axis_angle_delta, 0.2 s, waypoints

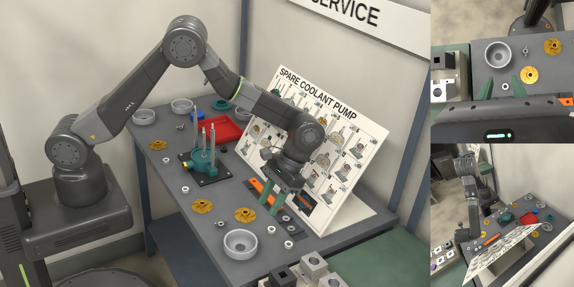R 474 -360 110, -43 0 -90, 0 100 0, 40. Base. Camera -43 -1059 873, 38 74 -55, 89 -46 0

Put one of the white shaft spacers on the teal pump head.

position: 2.1 0.5 -3.5; rotation: 0.04 1.00 0.00 2.3
